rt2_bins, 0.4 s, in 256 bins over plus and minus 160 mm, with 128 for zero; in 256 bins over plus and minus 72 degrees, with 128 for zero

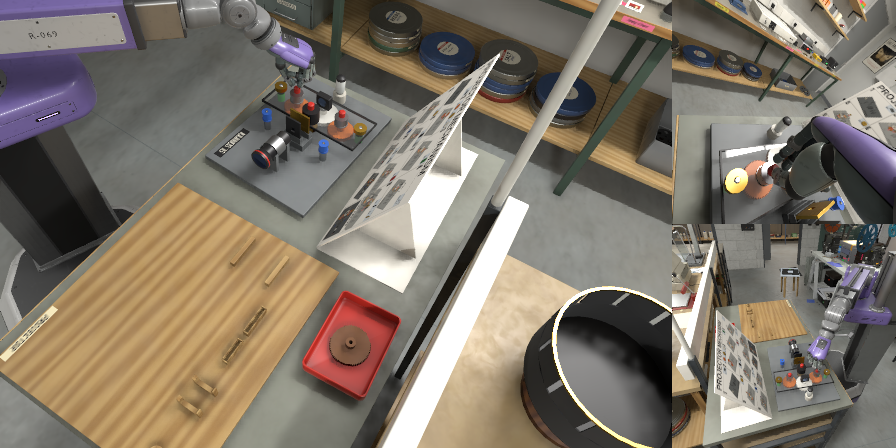R 296 600 101, 0 0 -100, 43 90 0, 3, tips 15 39 122, 24 58 122, 6 57 123, -8 32 79, -18 32 70. Base. Camera 1033 111 842, -42 37 -83, 59 80 6

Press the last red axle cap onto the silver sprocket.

0 129 128 122 128 128 128 255 129 140 123 127 121 126 128 122 125 128 127 124 128 128 125 128 128 128
